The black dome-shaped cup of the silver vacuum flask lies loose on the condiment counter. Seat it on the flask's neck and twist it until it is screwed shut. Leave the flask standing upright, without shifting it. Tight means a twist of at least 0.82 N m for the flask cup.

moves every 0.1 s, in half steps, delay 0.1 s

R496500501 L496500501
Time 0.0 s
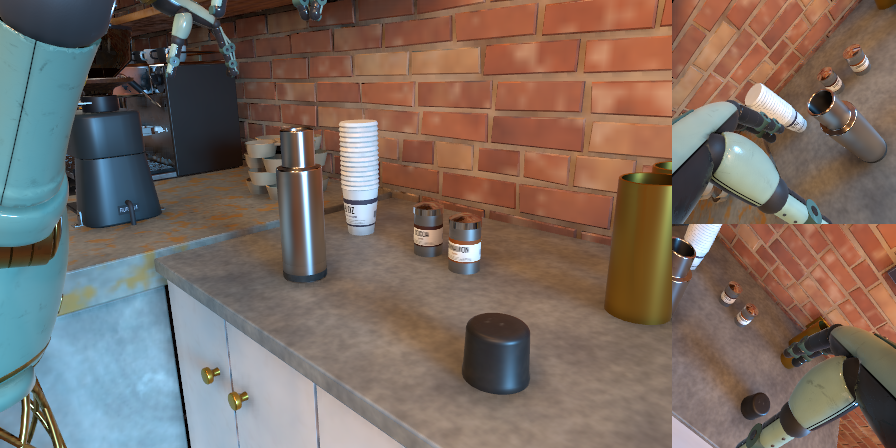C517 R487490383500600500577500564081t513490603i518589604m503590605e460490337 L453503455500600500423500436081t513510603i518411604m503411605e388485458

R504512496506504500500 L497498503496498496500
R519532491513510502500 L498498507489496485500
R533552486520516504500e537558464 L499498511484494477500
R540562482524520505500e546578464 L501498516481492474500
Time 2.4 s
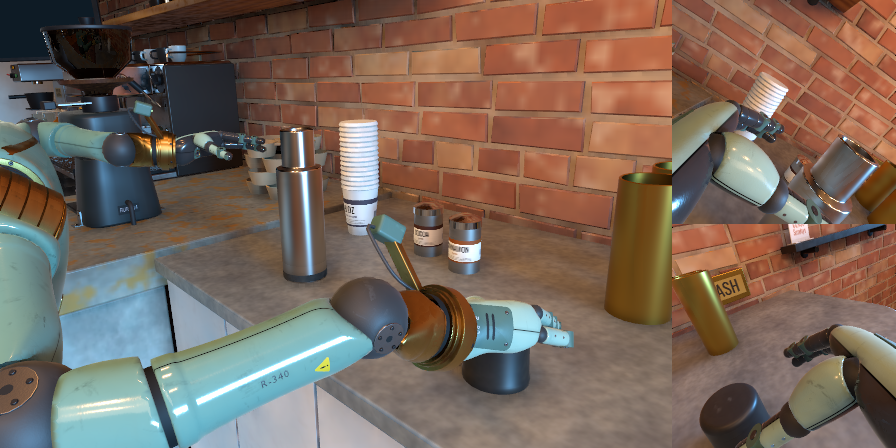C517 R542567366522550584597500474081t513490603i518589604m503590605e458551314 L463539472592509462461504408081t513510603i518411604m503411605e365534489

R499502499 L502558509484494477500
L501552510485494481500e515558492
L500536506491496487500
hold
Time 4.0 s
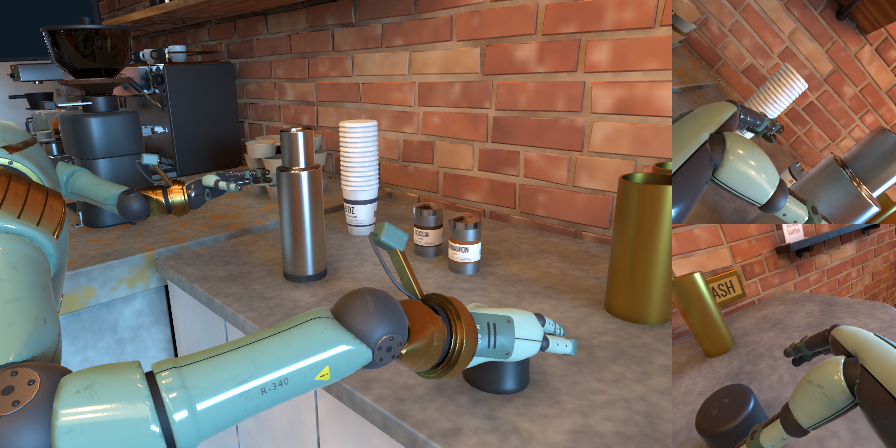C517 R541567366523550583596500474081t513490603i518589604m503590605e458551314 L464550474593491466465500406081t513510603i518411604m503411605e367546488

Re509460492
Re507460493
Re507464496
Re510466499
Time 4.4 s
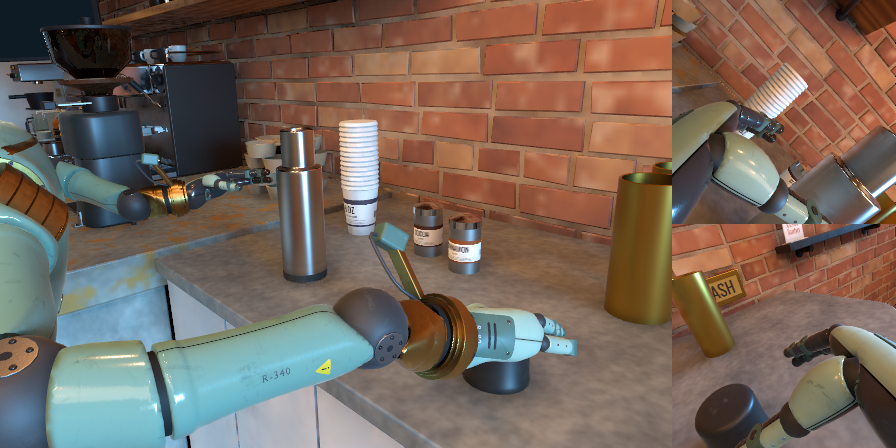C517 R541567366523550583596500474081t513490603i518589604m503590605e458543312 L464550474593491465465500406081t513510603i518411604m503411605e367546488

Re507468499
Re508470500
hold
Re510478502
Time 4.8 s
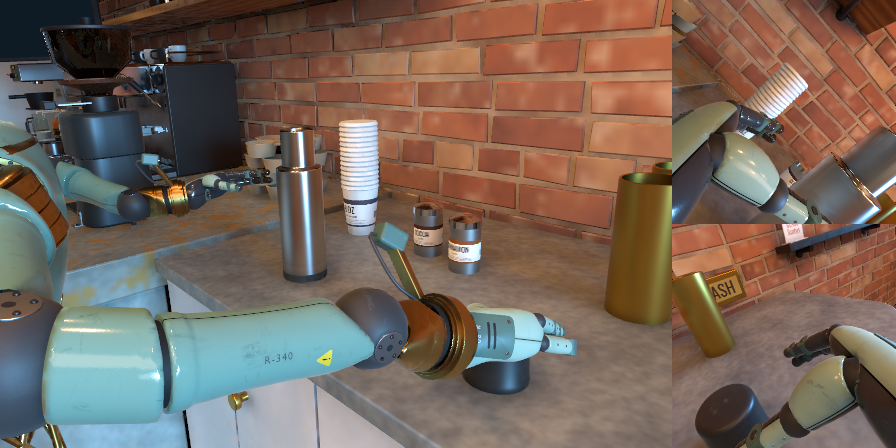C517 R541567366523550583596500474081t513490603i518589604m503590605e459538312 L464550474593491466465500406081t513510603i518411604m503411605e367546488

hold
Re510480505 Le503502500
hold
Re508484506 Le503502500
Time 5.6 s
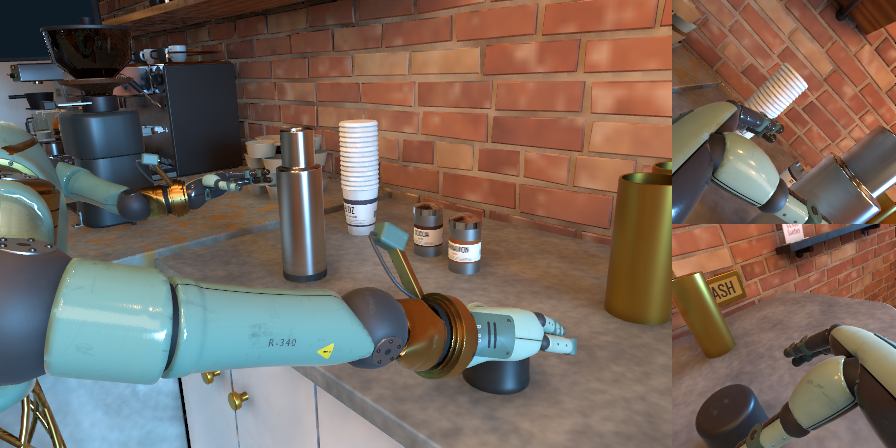C517 R541567366523550583596500474081t513490603i518589604m503590605e461531312 L464549474593491466465500406081t513510603i518411604m503411605e367546488

hold
Re507494507
hold
hold
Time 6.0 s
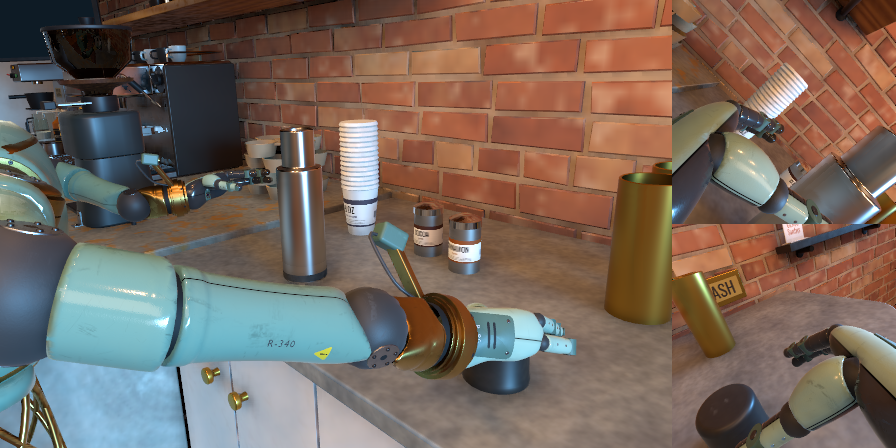C517 R541567366523550583596500474081t513490603i518589604m503590605e461529313 L464549474593491466465500406081t513510603i518411604m503411605e367546488

hold
Re505500506
hold
Re505498506
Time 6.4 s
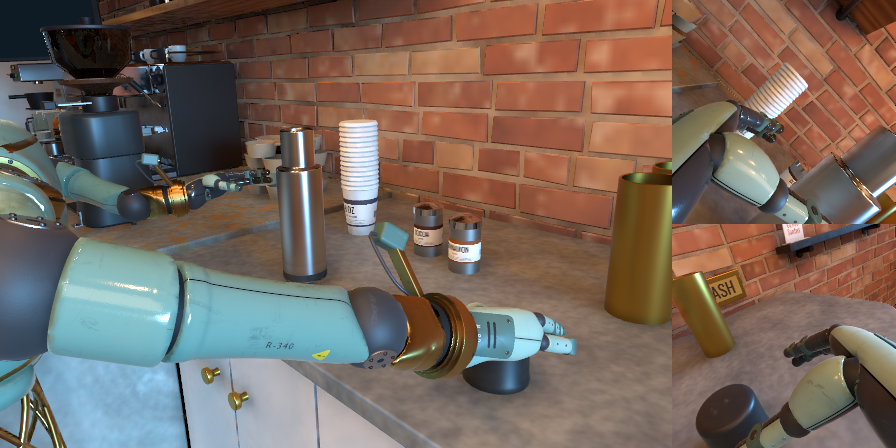C517 R541567366523550583596500474081t513490603i518589604m503590605e462528313 L464550474593491466465500406081t513510603i518411604m503411605e367546488

R497504506 L504500496
R500518521 L526502487
R504532537 L548502478
R510542550 L564500472
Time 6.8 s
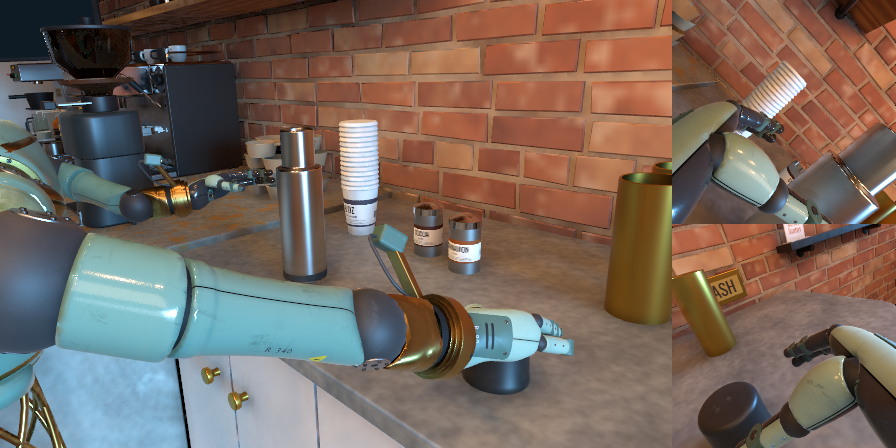C517 R542569369523550584596500474081t513490603i518589604m503590605e465529315 L468550472593491465465500406081t513510603i518411604m503411605e374547487

R512542554 L567498469
R509534549 L558496474
R504524540 L543496479
R500516530 L528494486
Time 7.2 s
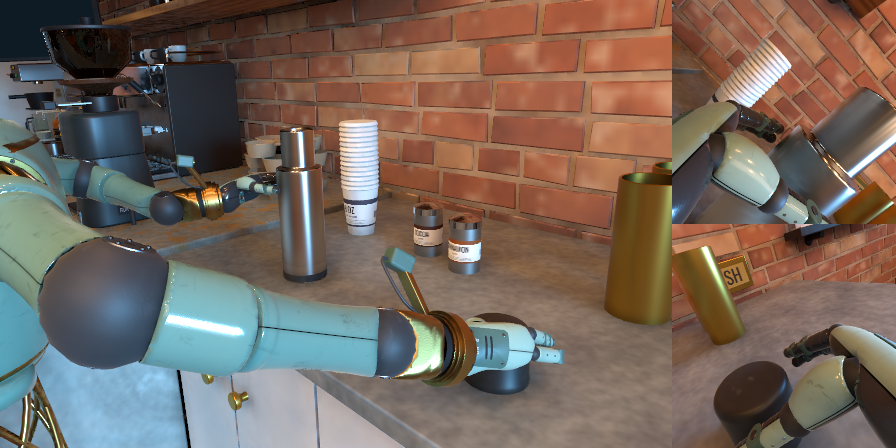C517 R545578381523550584596500474081t513490603i518589604m503590605e471536321 L483550466593492465465500406081t513510603i518411604m503411605e388548484

R496512520 L516496491
hold
L499498499
Rt500502501i500498501m500498500 Lt500498501i500502501m500502500
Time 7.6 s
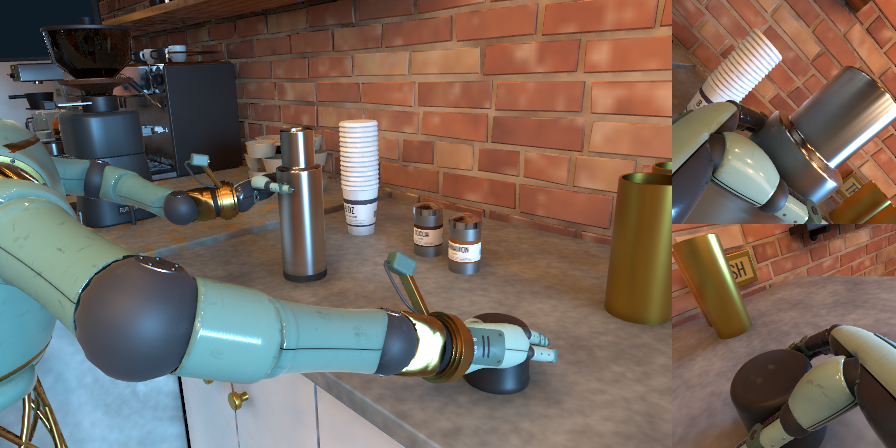C517 R545580384523550583596500474081t513490603i518589604m503590605e472538322 L487549464593491466465500406081t513510603i518411604m503411605e391548483

Rt500505501i500495501m500495500 Lt500495501i500505501m500505500
Rt500504501m500495500 Lt500496501m500505500
Rt500507500i500494500m500495500 Lt500493500i500501500m500505500
Rt500506500i500495500m500495500 Lt500494500m500505500
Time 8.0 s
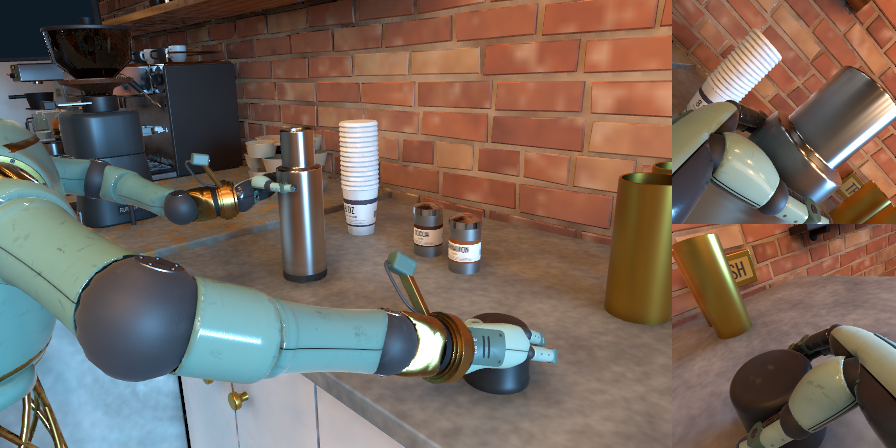C517 R546580384523550583596500474076t513495604i518583605m503584605e472538322 L487549464593491466465500406077t513505604i518415605m504416605e391548483

Rt500505500i500495500m500495500 Lm500505500
Rt500499500i500499500m500495500 L496500501t500494500i500499500m500505500
Rt500499500m500495500 Lt500499500m500505500
Rt500513501i500493501m500498500 Lt500495501i500505501m500501500
Rt501528500i500484501m500495500 Lt500482500i500514502m500505500
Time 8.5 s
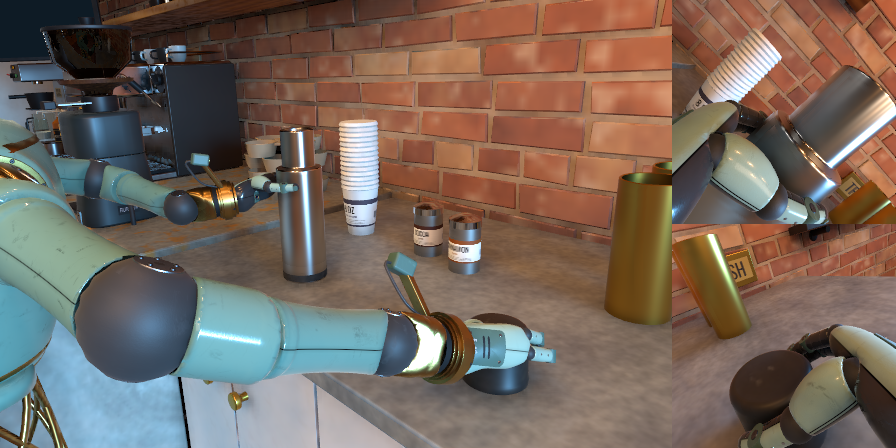C517 R546580384523550583596500474070t513497604i518579605m503579605e472538322 L487549464593491466465500406071t513501604i518414605m504420605e391548483

Rt502539496i499477500m500490500 Lt501468498i499521503m500509500
Rt502536496i499477499m500488499 Lt501464495i499521501m500512499
Ri499476499m500487499 Lt501464495i499521501m500514499
Lm500513499
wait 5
R494502500
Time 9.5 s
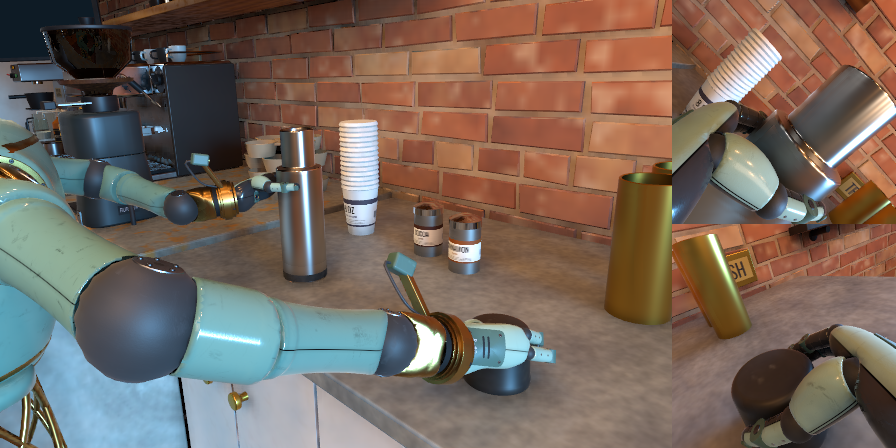C517 R545580384523550583596500474066t513501605i518579605m503580605e472538322 L487549464593491465465500406065t513498605i517420606m503421605e391548483

hold
hold
R494486500500496500500
R494472503500492500500
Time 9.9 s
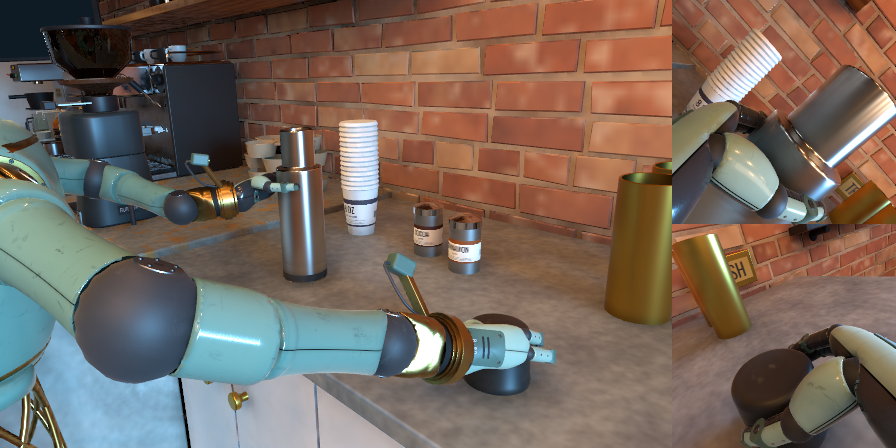C517 R545579384522550584597500475066t513501605i518579605m503580605e472538322 L487549464593491466465500406065t513498605i517420606m503421605e391548483

R494466503500490500500
R491464505500490500500
R490462509500490500500e500492500 Le504502496
R488464514500490500500
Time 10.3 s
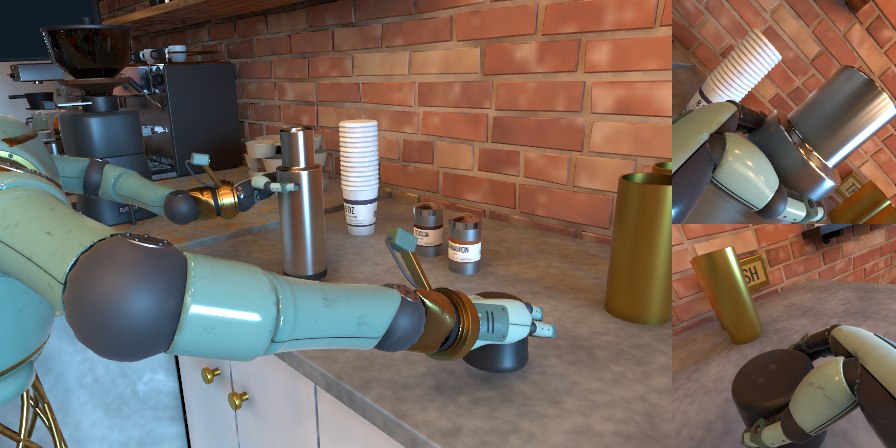C517 R545572385517550585598500481066t513501605i518579605m503580605e472534322 L487549464593491466465500406065t513498605i517420606m503421605e391547482

R481456520500486500500
R478450523500484500500
R475454529500484500500
R464446546500480500500
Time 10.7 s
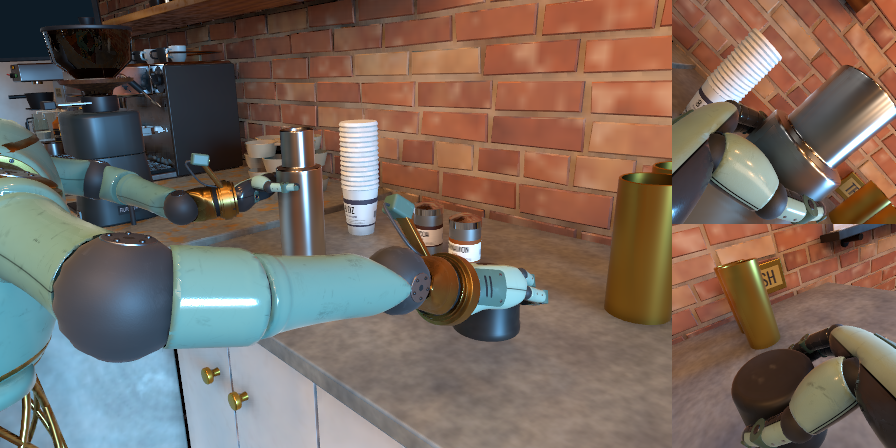C517 R542563389508550586600500491066t513501605i518579605m503580605e471534320 L487549464593491466465500406065t513498605i517420606m503421605e391548483

R453434562501474499500
R449432568501472499500
R449432568500472500500
R449432568500472500500e524486529 Le507500499
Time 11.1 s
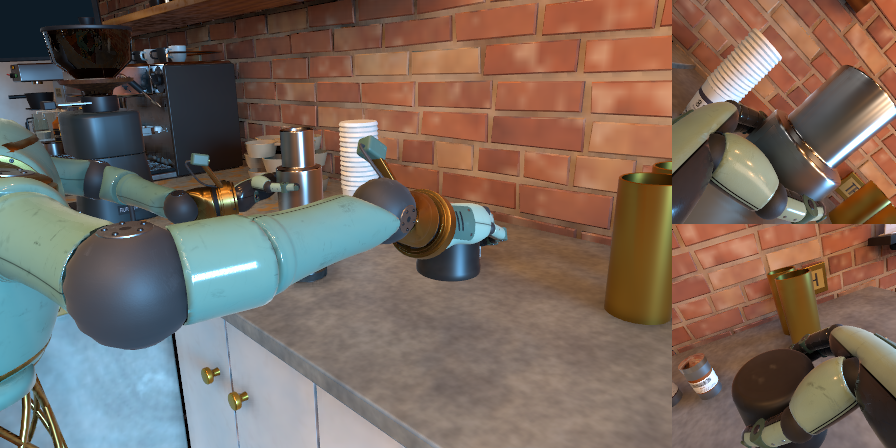C517 R532549403491550586599500510066t513501605i518579605m503580605e473532323 L487549464593491466465500406065t513498605i517420606m503421605e391548483

R449434568500472500500e525480534
R451430569501472499500
R451432569501472499500
R450432567501472499500
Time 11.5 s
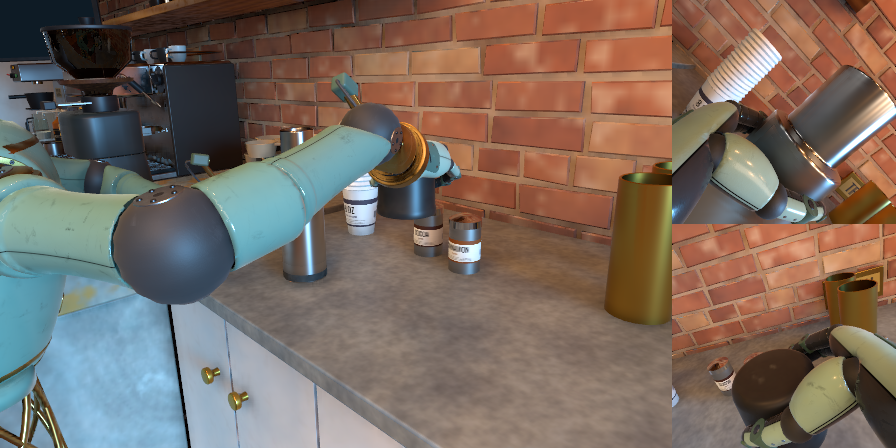C517 R521534417473550582595500531066t513501605i518579605m503580605e478528330 L487549464593491466465500406065t513498605i517420606m503421605e391548483

R450434567500472500500
R450434567501472501500
R449434568503472500500
R449434568501472499500
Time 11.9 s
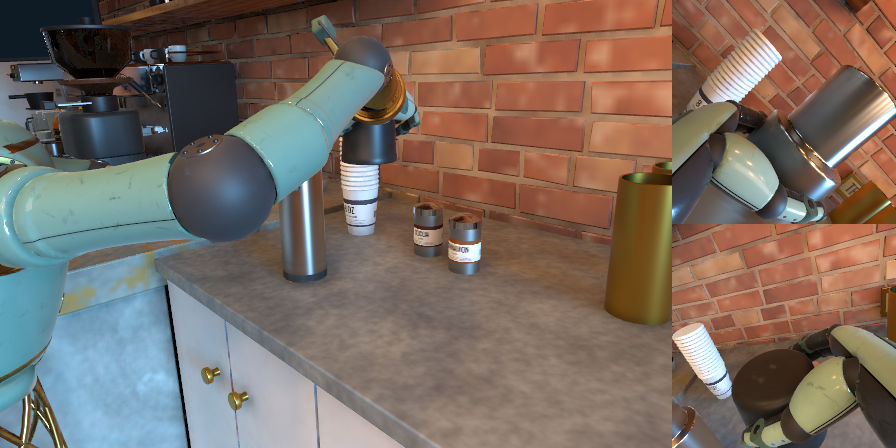C517 R510520432456550574586500551066t513501605i518579605m503580605e483521343 L487549464593491466465500406065t513498605i517420606m503421605e391548483

R447440570500474500500
R446450574500474500500
R442464579501472499500
R438482583503472500500t500534495m501487499
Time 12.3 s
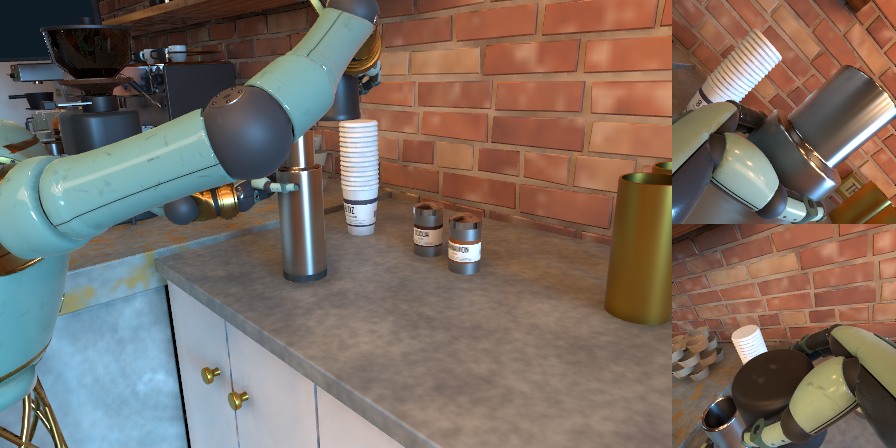C517 R498509448442551563573500568066t513501605i518579605m503580605e484514361 L487549464593491466465500406065t513498605i517420606m503421605e391548483

R440500579501476501500
R449514568500480500500
R459522550501482499500
R473526530503486500500t503534496
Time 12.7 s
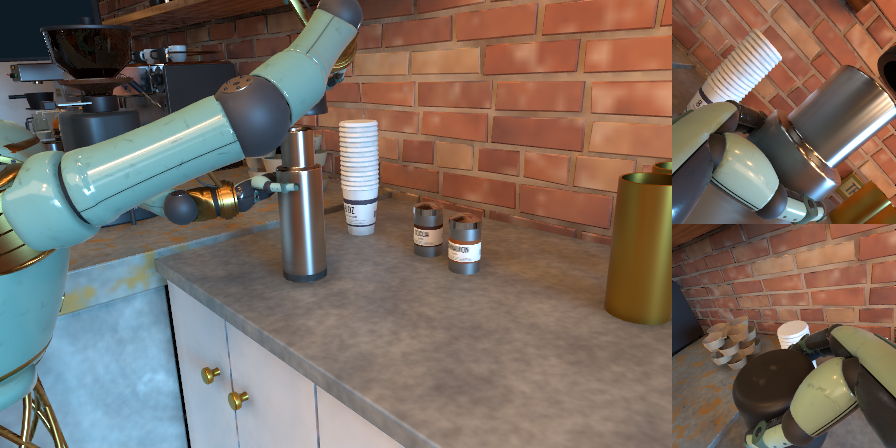C517 R487511463431551552561500579066t511501604i518579605m504580605e482515376 L487549464593491466465500406065t513498605i517420606m503421605e392548483

R485524513501492501500
R493514504 Lt500465494i500519501
hold
Rt504535496
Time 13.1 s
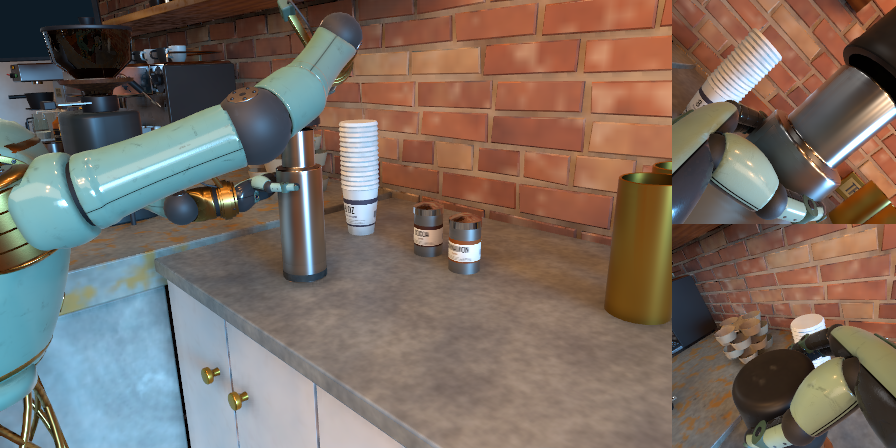C517 R486514465429550550558500582066t511501604i518579605m504580605e481516378 L487549464593491466465500406065t513498604i518420606m503421605e391548483

hold
hold
R493500501497500497500
R490500504496500498500t503531497i499479500m500489500
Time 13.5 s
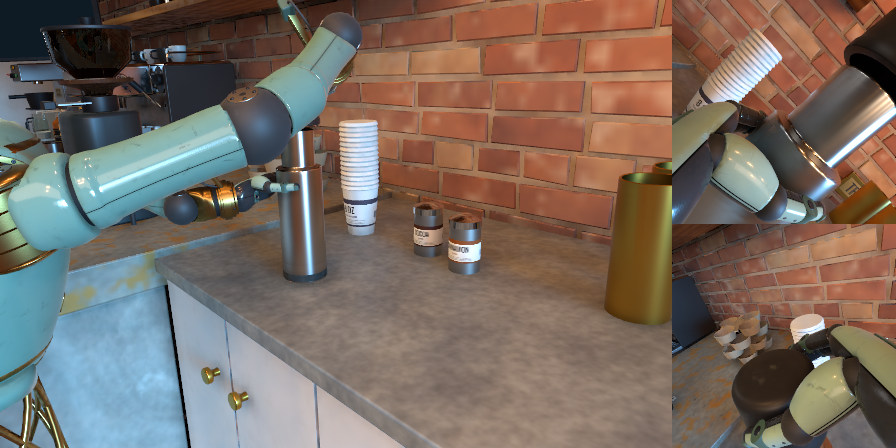C517 R486514465429551550558500582066t512501604i518579605m504580605e481516378 L487549464594491466466500406065t513498604i518420606m503421605e391548483

R491504502t503529498i499481500m500490500
R493506501497500500500t503527499i499482500
R493512498t502525499i499483500m500491500
R494518497t502525499
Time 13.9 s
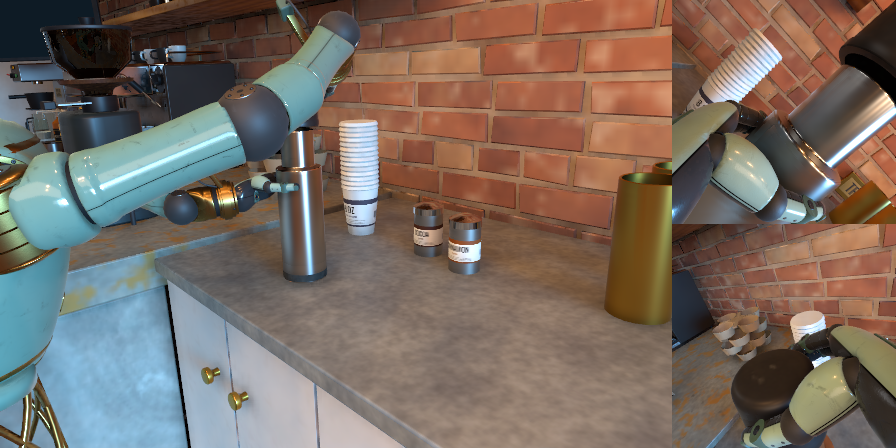C517 R485516465429552549558502582066t513500604i518579605m503580605e481516379 L487549464594491466465500406065t513498604i518420606m503421605e392548483

R496524498t502524499i499484500m500492500
R496528498
R494534497t501523499
R493540498
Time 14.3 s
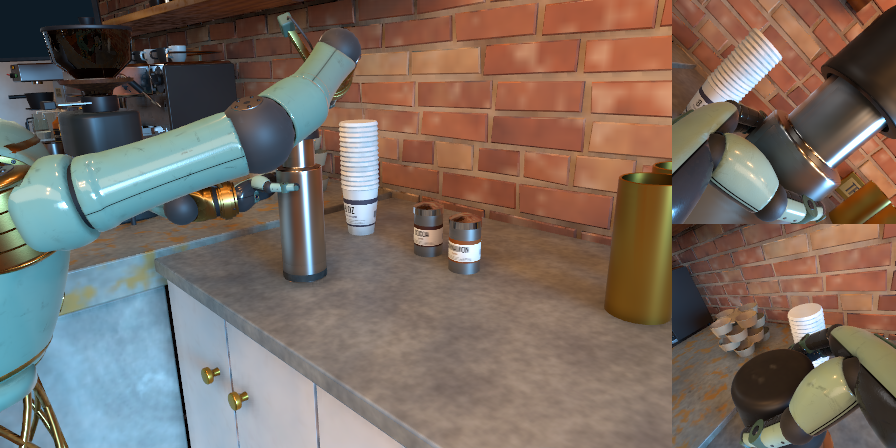C517 R486522465429551549558502582066t514500604i517579605m503580605e483520377 L487549464593491466465500406065t513498604i518420606m503421605e391548483

R494536500i499485501m501492500
R494530500
R494524497t500523500
R494516497
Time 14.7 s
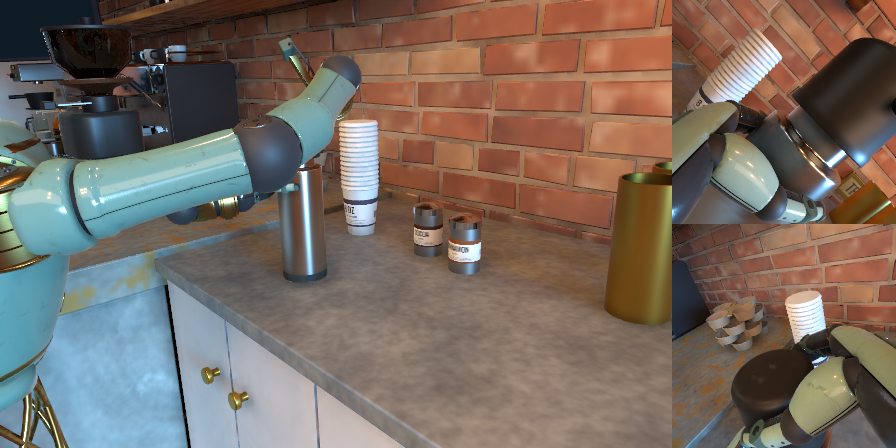C517 R486529465429551549558502582067t513500604i517579605m504580605e484523375 L487549464593491466465500406065t513498604i518420606m503421605e391548483

R493508498
hold
hold
R494504500499502501500
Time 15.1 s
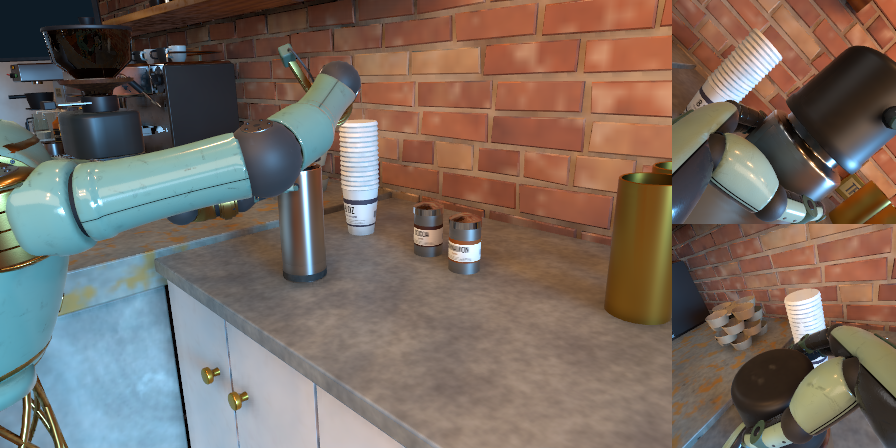C517 R485529465430551549558501581067t512500604i518579605m504580605e484524375 L487549464594491466466500406065t513498604i518420606m503421605e392548483

R494504500497520500500
R494504497497538500500t502522499
R492504497500544500500
R492504497500546500500
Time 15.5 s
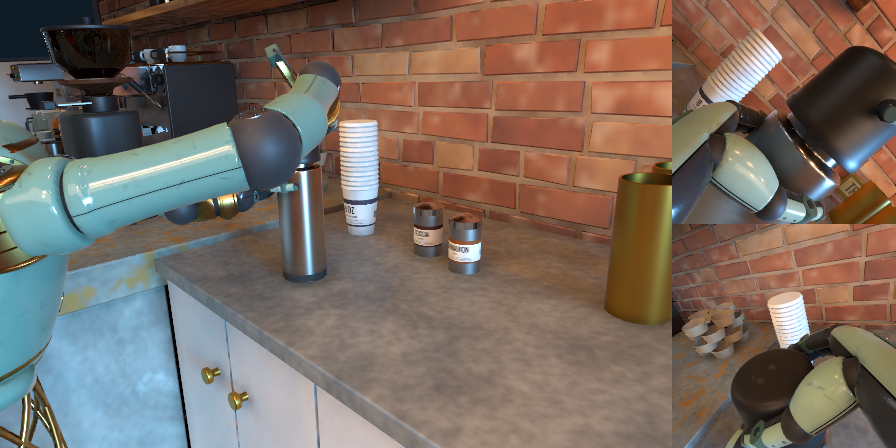C517 R485529465443552564575501566067t512500604i518579605m504580605e484518368 L487549464593491465465500406065t513498604i518419606m503421605e391548483

R492504497499546501500e476430489
R492506497497546503500e473436503
R490506498499550501500e478460515
R490504498500554500500
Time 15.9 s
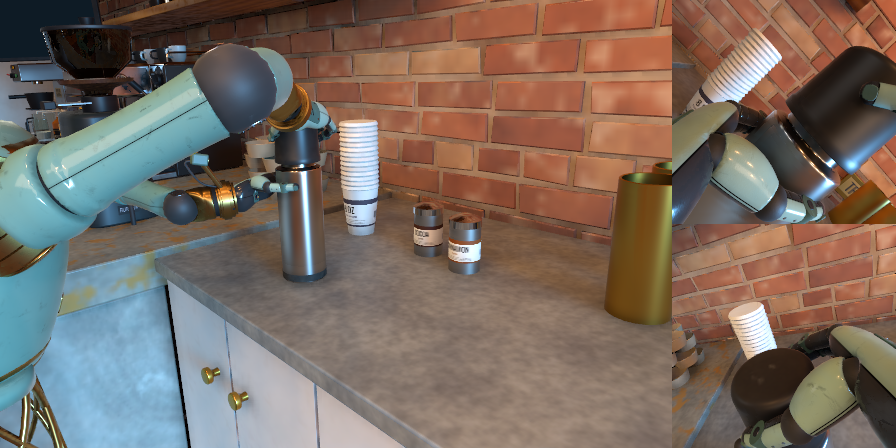C517 R485530465468552579593502536067t513500604i519579605m505580605e479506366 L487549464593491465465500406065t513498604i518420606m503421605e391548483

R492504500499560501500
R490504501500570503500
R489502499501578501500
R490502501500580500500t503522500m499492500
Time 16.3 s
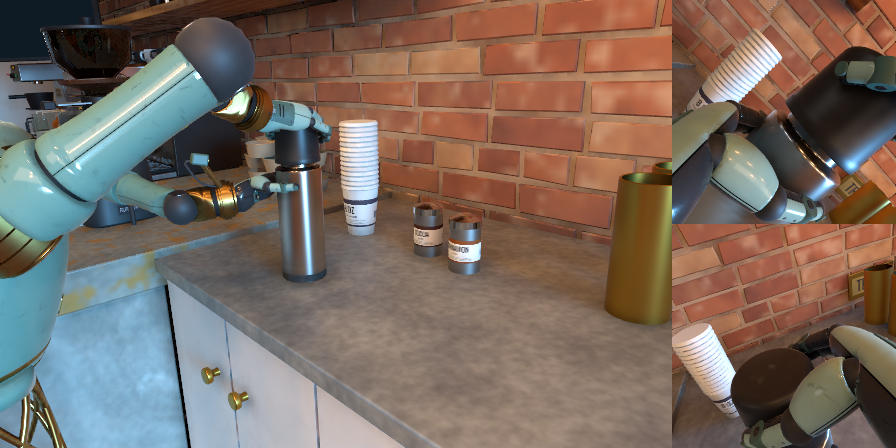C517 R485530465510551585599502487067t513500604i519579605m505580605e472500379 L487549464593491465465500406065t513498604i518420606m503421605e392548483

R491502502500576500500
R491502502500568500500
R493502501501558501500
R494502500501550501500 L499500499
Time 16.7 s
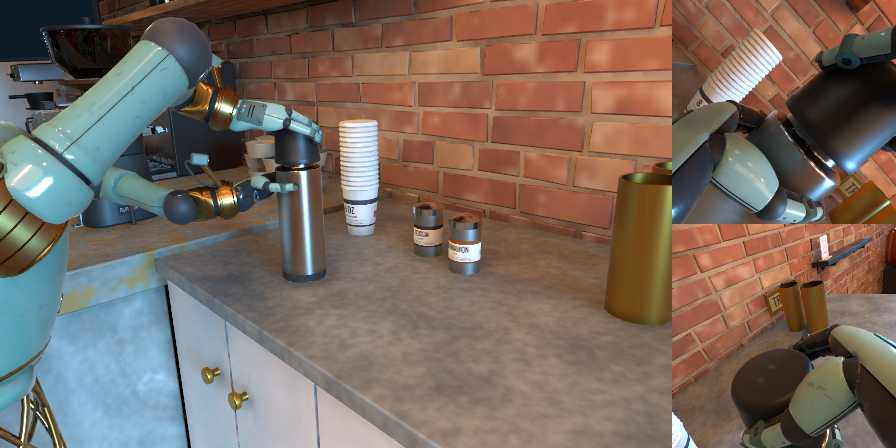C517 R485530466551551569580501441067t513500604i518579606m504580605e458500397 L487549465593491465465500406065t513498604i518420606m503421605e392548483

R496504498501534501500
Lt501465495i499518501
R497502497501504501500
R499502496
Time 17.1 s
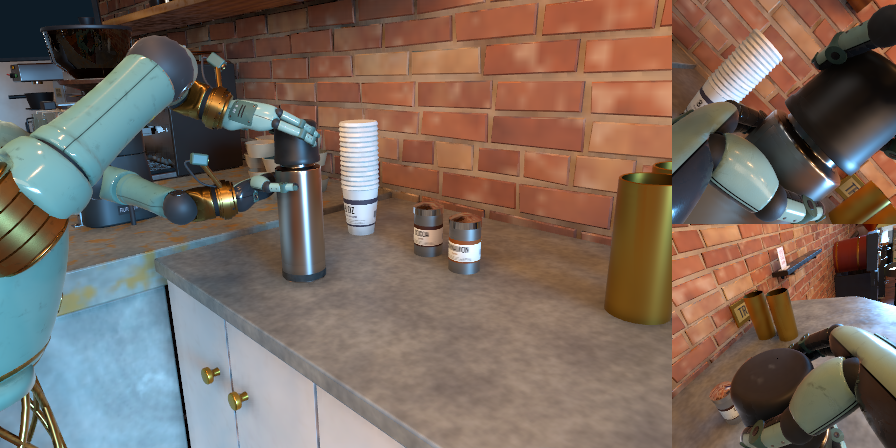C517 R485530466560551561571501429067t513500604i518579606m504580605e453503403 L487549465593491465465500406065t513498604i517420606m503421605e392548483

Rt502521500i498486500m499493500
Rt501510501i499493501m500497500
Rt499500500i500501500m500501500
Rt500499500i500502500m500502500
Rt500498500i500502500m500503500
Rt500497500i500503500m500504500
Rt500493499i499505500m500507500
Ri499506499m499504500
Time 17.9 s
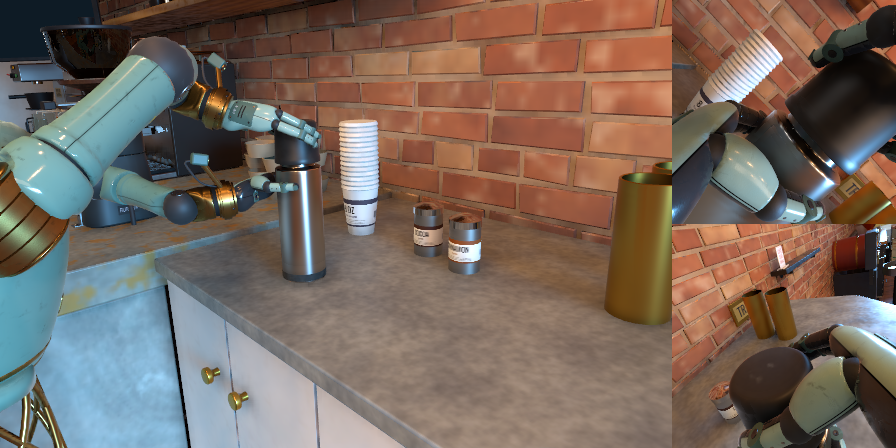C517 R485530466560552561570502429075t513496604i519583605m504584605e453503403 L487549465593491466465500406065t513498604i517420605m503421605e392548483

Rt500496500
Ri500502499
hold
Ri500502499
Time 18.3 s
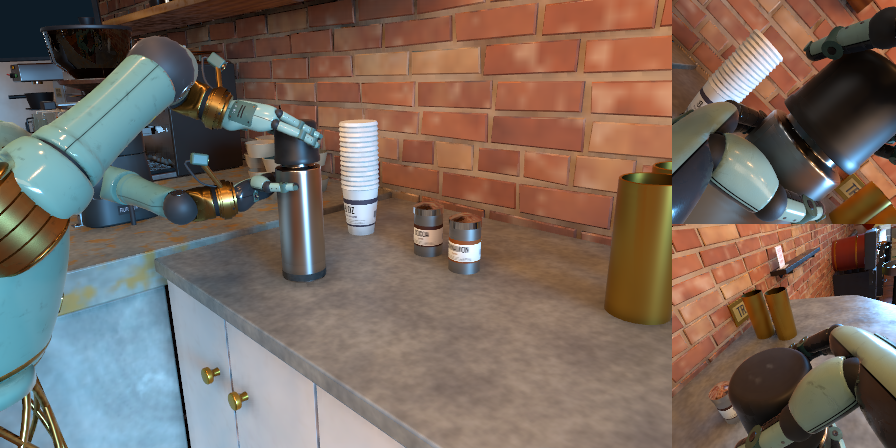C517 R485530466560551561570502429081t513490604i518587605m503587605e453503403 L487549465594491466466500406065t513498604i517419605m503421605e391548483

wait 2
Ri500503499
R500500494500482497500
R502496490500452494500
R506496489500428497500e578478410
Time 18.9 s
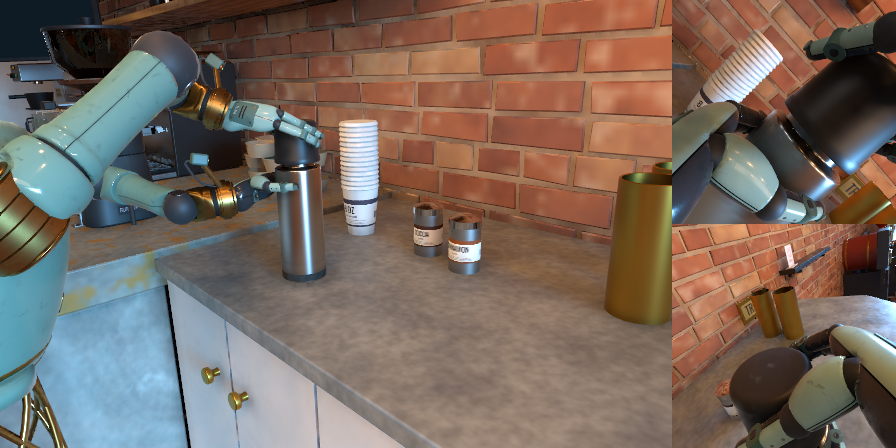C517 R485530466550550570581500442081t513491604i518590604m503587605e458499397 L487549465593491465465500406065t513498604i517420605m503421605e392548483

R508500488500414500500i500498501e587496394
R509500492500410500500e582516388
R507502493499410501500
R507502496500422500500
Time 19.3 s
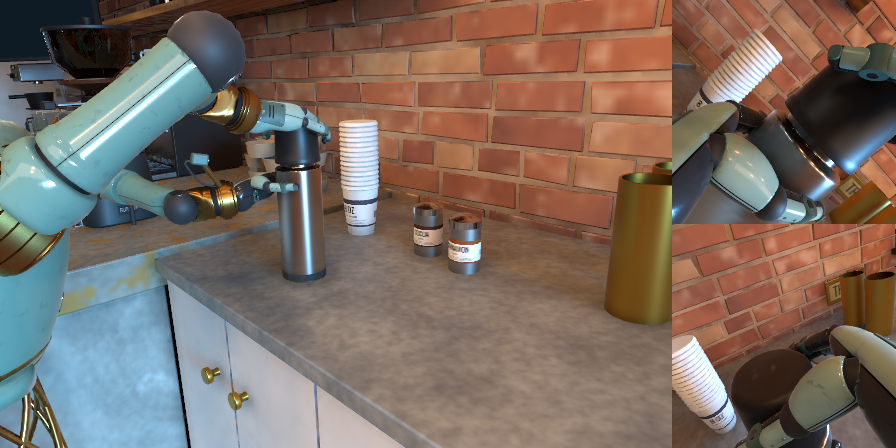C517 R485530465496551586600500504081t513491604i518589604m503587605e476501373 L487549465593491466465500406065t513497604i517419605m503421605e391548483

R504500499500440500500
R501500499500452500500i500499500
R500502500500456500500e506508489
R501500501500458500500e508516500
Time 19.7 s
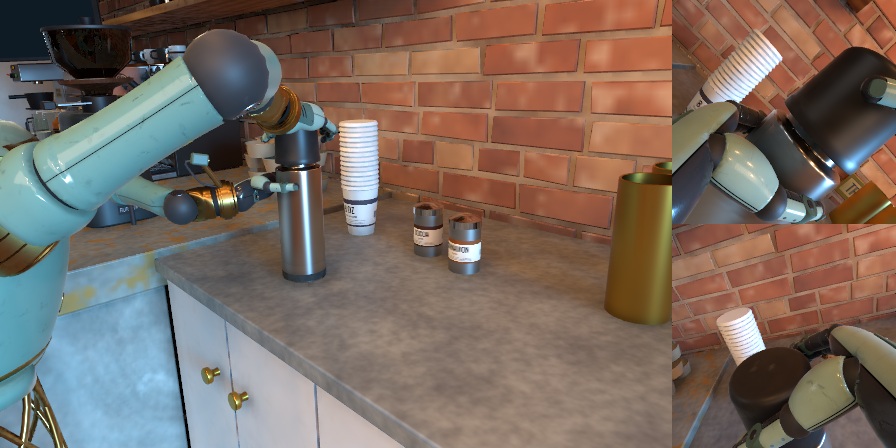C517 R485530465462551577590501543081t513491604i518588605m503587605e479505365 L487549465593491466465500406065t513497604i517419605m503421605e391548483

R504496502501464499500
R503498500501466499500
R500502500500466500500
R499502499500464500500t499502501i500499501
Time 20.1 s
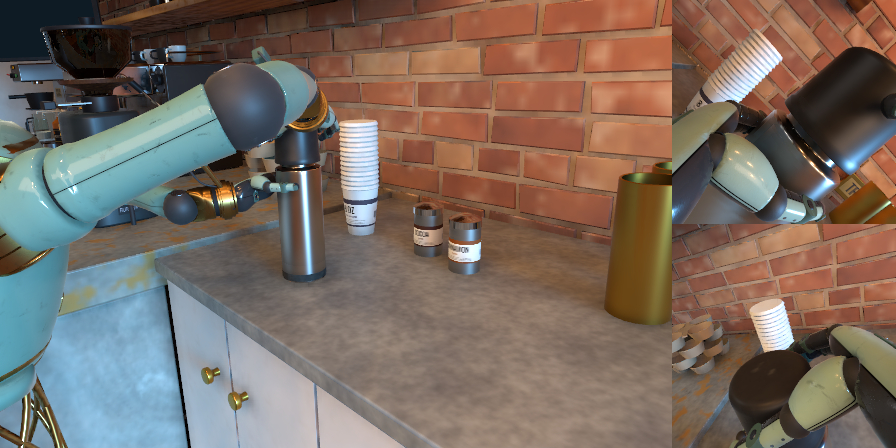C517 R486529465443550565576501565081t513491604i518588604m503587605e483515366 L487549465593491466465500406065t513497604i518419605m503421605e392548483

R497500500501462499500t499508501i500492501m500495500
R499500501501458499500
R500500503499454499500t500499500m500495500
R496502501500462500500i500502500m500495500
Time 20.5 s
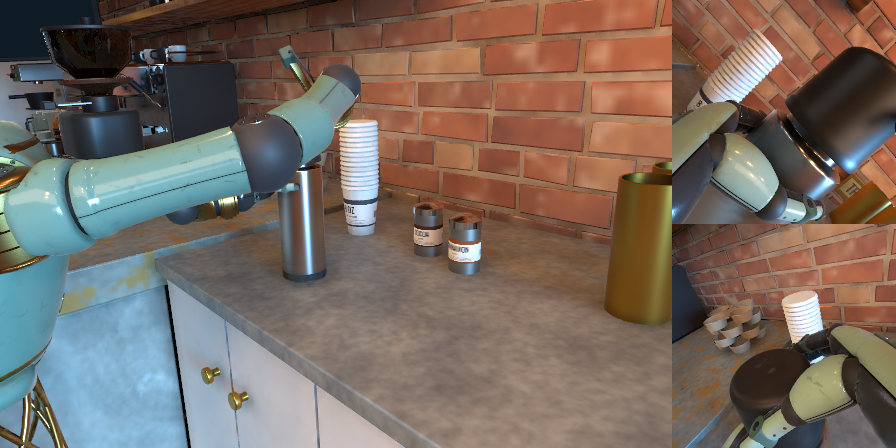C517 R486529465426550544552501586078t513492603i518582605m503583605e483523377 L487549465594491466466500406065t513497604i517419605m503421605e392548483

R492502500503480500500m500495500
Rm500495500
Rt500507502i500493501m500498500
Rt500515503i500487501m500496500
